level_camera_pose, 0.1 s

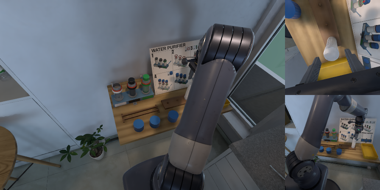R 291 557 573, -1 100 0, -29 0 96, 58. Base. Head -17 50. Camera 719, 0 76 65, 100 0 0
R573639393499600500471500596058 B500500500 E500500

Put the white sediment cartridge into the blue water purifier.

R573645393500600500471500596058
